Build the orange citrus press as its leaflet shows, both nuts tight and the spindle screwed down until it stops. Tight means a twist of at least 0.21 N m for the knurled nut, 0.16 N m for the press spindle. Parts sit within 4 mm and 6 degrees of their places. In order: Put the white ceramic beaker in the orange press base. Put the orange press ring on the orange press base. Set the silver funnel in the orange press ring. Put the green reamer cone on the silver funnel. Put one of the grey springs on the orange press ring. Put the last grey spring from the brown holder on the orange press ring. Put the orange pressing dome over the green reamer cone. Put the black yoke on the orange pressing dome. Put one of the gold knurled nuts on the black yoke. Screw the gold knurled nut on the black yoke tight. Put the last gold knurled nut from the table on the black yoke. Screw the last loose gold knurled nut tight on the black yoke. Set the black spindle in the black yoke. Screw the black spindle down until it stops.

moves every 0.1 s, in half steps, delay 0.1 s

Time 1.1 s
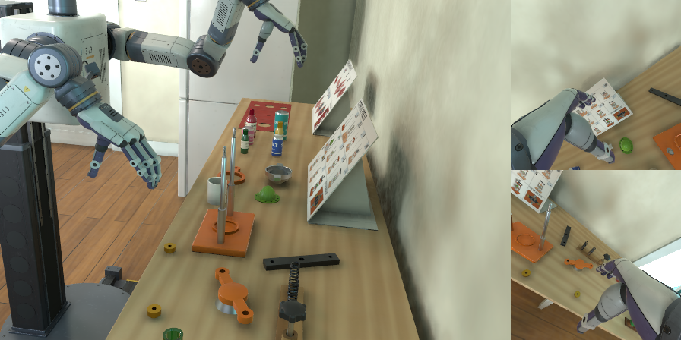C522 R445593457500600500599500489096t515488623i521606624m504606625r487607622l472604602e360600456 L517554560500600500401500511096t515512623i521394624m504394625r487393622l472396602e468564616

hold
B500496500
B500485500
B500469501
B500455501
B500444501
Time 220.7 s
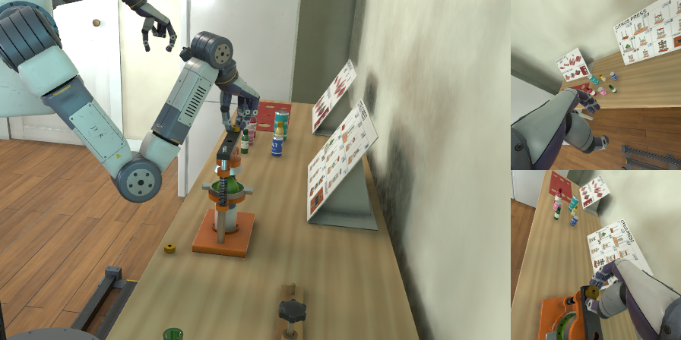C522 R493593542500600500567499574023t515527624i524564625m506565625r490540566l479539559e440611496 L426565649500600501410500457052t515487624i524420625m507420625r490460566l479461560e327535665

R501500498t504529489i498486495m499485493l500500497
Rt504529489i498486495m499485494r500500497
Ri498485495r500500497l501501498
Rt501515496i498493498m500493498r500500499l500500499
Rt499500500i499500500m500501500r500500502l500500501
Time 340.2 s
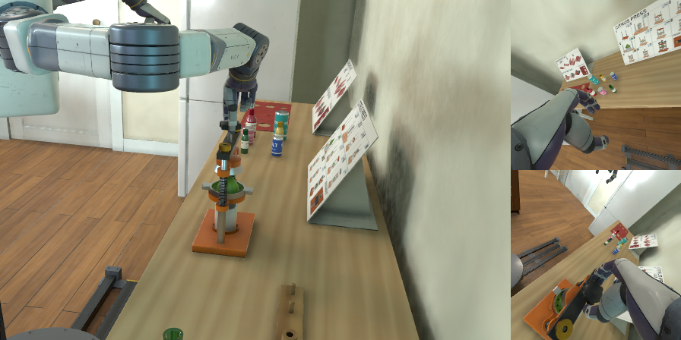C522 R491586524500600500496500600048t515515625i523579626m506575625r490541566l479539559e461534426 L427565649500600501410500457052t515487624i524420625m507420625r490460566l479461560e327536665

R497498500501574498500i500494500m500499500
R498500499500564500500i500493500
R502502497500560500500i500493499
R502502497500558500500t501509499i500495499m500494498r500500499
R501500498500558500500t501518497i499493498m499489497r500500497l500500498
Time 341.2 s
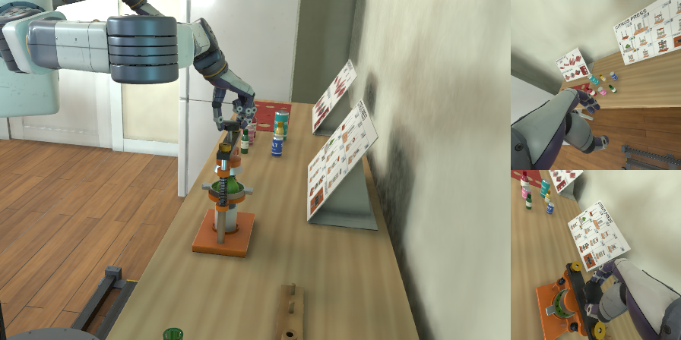C522 R491586524500600500585499553039t512518624i525570625m506574626r490540562l479539556e462531428 L426565649500600501410500457052t515487624i524420625m507420625r490460566l479461560e327536665

R500500500500558500500t507521496m500486496r500500497l500500498
R500500500500552500500t508521496l500500498
R500500500500484500500t510521496r500501497l500501498
hold
hold
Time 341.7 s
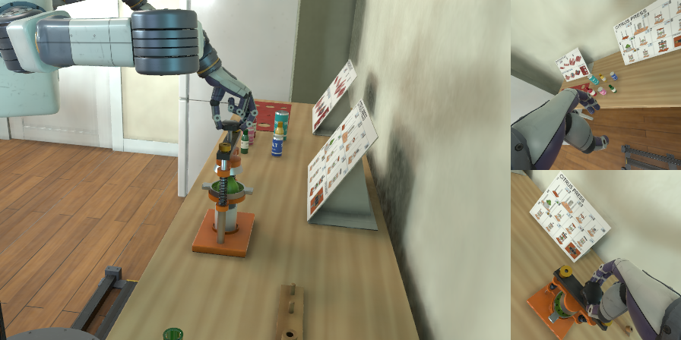C522 R491586524500600500598500522038t511518624i524570625m506572625r490541558l479540553e467530435 L427565649500600501410500457052t515487624i524420625m507420625r490460566l479461560e327536665

Rt503522495i498489497m500489496r499501499l500501499
hold
R496500505500502500500
R496500505500510500500m501490497r500501499
R496500505500516500500
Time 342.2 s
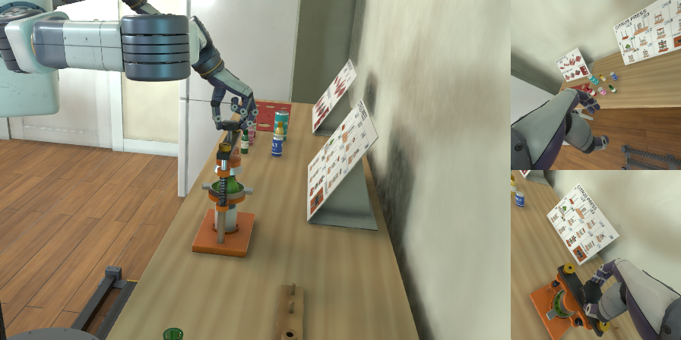C522 R491586524500600500594500534038t516518624i524570625m505572625r490542557l478541551e465531432 L427565649500600501410500457052t515487624i524420625m507420625r490460566l479461560e327536665

R496500505500522500500e514488521
R498500506500524500500
R498500503500526500500
R498500503500524500500
R499500504500518500500t510521496m500489497
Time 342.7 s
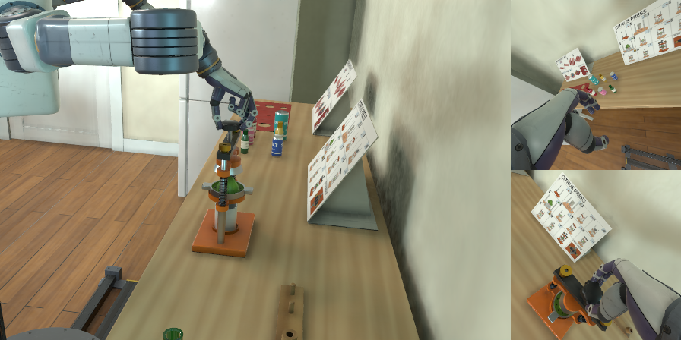C522 R491586524500600500599500517037t511519624i524570625m506572625r490543556l478541551e468529436 L427565649500600501410500457052t515487624i524420625m507420625r490460566l479461560e327536665

R499500502500500500500
Rt513521496i497488497
hold
hold
R500500503
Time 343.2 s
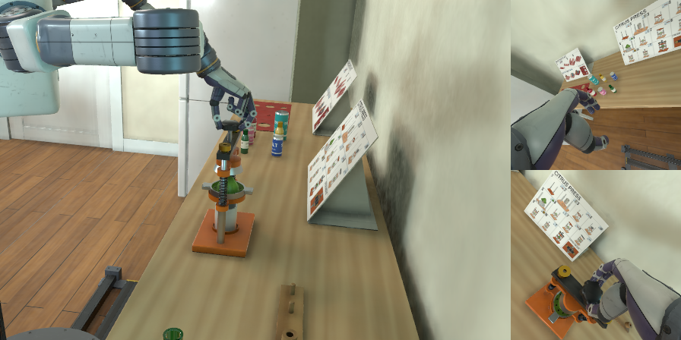C522 R491586524501600500599499514036t511519624i525570625m506570625r490543556l478541551e468529437 L427565649500600501410500457052t515487624i524420625m507420625r490460566l479461560e327536665

Rt511519496i497489497m500493497
Rt505509499i499495499m500497499
R500498503t500499500i500501500m500501500
R502496501t500497500i500503500m500503500
R500494500500500500500t501496500i500504500m500504500
R500482500t503488500i500514500m500515500r500498502l500499502
R497466500t505483500i499517500m500519500r500498506l500499503
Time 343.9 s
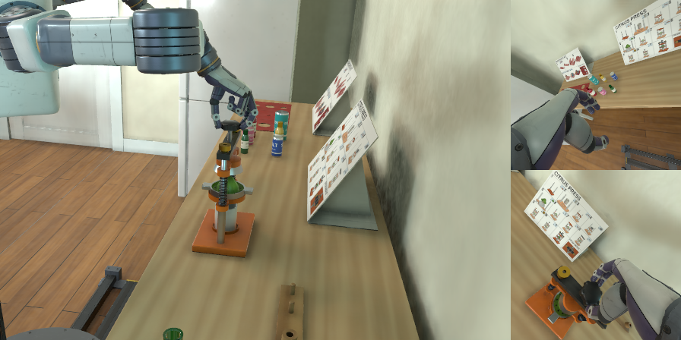C522 R491586524500600500599500514044t510515624i525574625m506574625r490543556l478541551e468529437 L427565649500600501410500457052t515487624i524420625m507420625r490460566l479461560e327536665

R497458478500502500500t504488500i499513500m500514500r500500505l501497504
R498460445500504500500t502496500r500500503l501499505
R496476405500508500500t501502500r500500502
R492490380500508500500r500500502
R491506366500510500500r500500502l500500502
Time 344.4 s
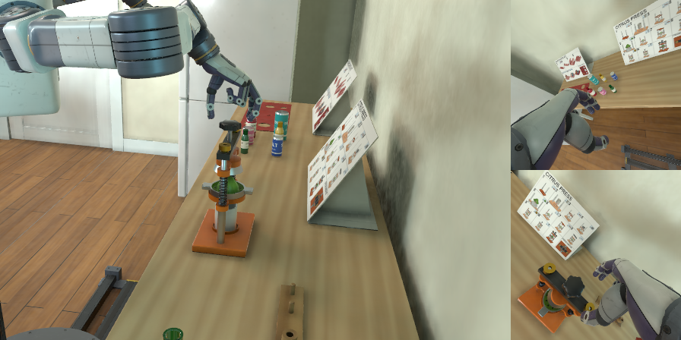C522 R491578512501600500599499510071t515503624i524589625m506590625r490541562l479539557e462529428 L427565649500600500410500457052t515487624i524420625m507420625r490460566l479461560e327536665

R490512363500510500500r500500502
R489514365499510502500r500500502
R488510366499508502500
R484510368500508500500r500500501e356558441
R480512367500510500500r500499501e355562455
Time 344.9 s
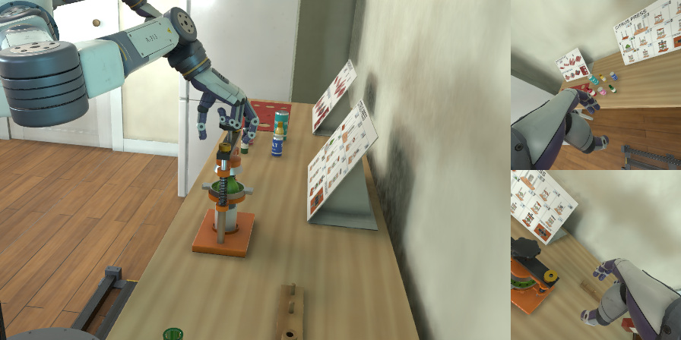C522 R489580480500600500600500503071t515504624i524589625m506590625r490541565l478539559e434540405 L427565649500600500410500457052t515487624i524420625m507420625r490460566l479461560e327536665

R473514372500510500500e358560470
R472516374500510500500e360554484
R469512374500510500500
R469506374500510500500
R466506374497510500500e389532512
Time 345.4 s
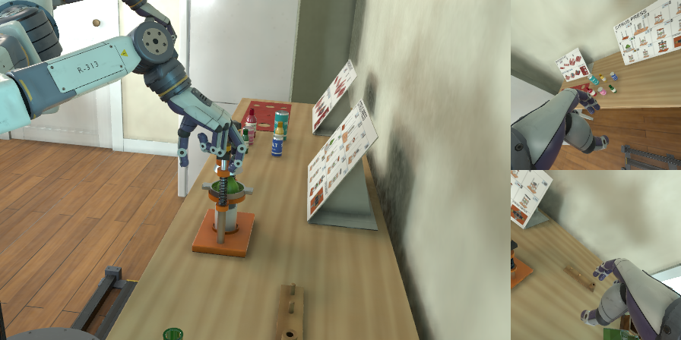C522 R483583450500600501600500495071t515504624i524589625m506590625r490540566l478539559e400554397 L427565649500600500410500457052t515487624i524420625m507420625r490460566l479461560e327536665

R467510380498508499500e401530519
R472512399500508500500e422524518
R478508424500506500500e445514515
R486504456
hold
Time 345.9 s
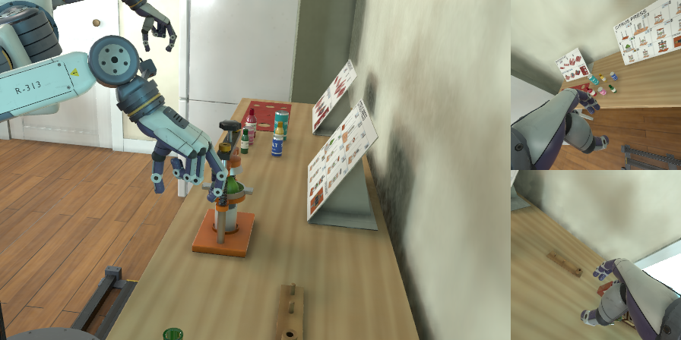C522 R476585426500600500599500489071t515504624i524589625m506590625r490540566l478539559e378560400 L426565649500600501410500457052t515487624i524420625m507420625r490460566l479461560e327536665

hold
hold
hold
hold
hold
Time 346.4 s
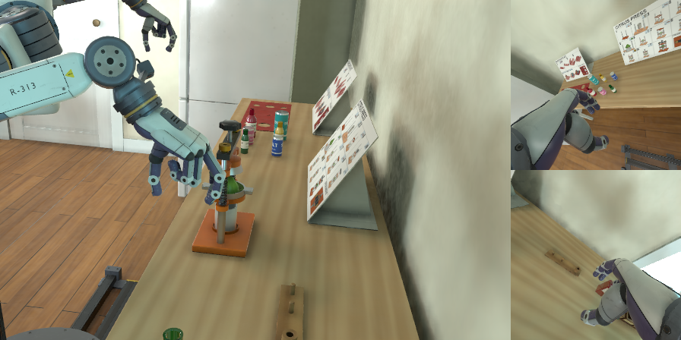C522 R476585425500600500599500489071t515504624i524589625m506590625r490540566l478539559e377560401 L426565649500600501410500457052t515487624i524420625m507420625r490460566l479461560e327536665

hold
hold
hold
hold
hold
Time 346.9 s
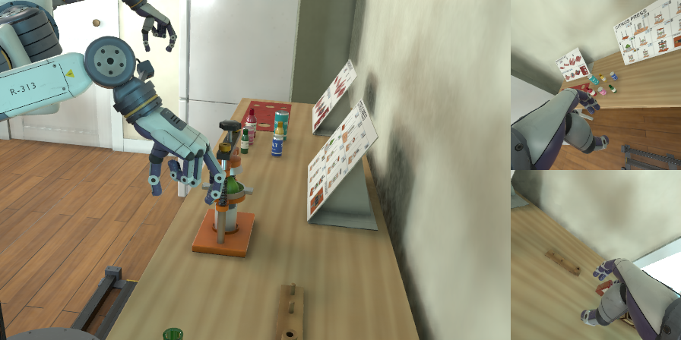C522 R476585425500600500599500489071t515504624i524589625m506590625r490540566l478539559e377560401 L426565649500600501410500457052t515487624i524420625m507420625r490460566l479461560e327536665

hold
hold
hold
hold
hold
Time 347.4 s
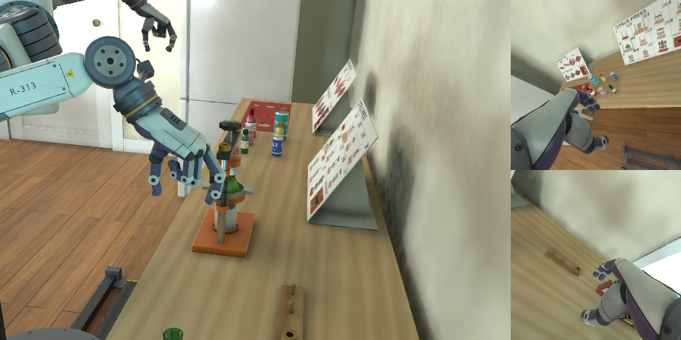C522 R476585425500600500599500489071t515504624i524589625m506590625r490540566l478539559e377560401 L426565649500600501410500457052t515487624i524420625m507420625r490460566l479461560e327536665

hold
hold
hold
hold
hold
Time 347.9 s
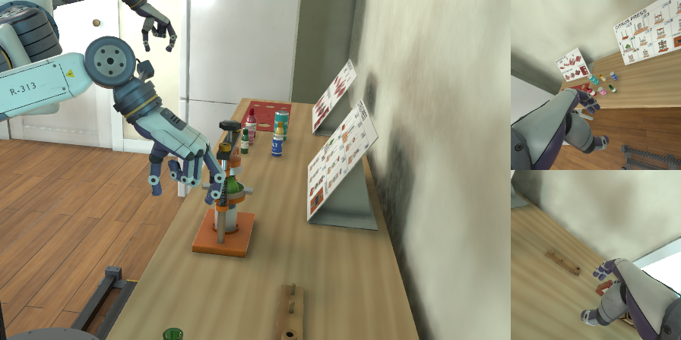C522 R476585425500600500599500489071t515504624i524589625m506590625r490540566l478539559e377560401 L426565649500600501410500457052t515487624i524420625m507420625r490460566l479461560e327536665

done
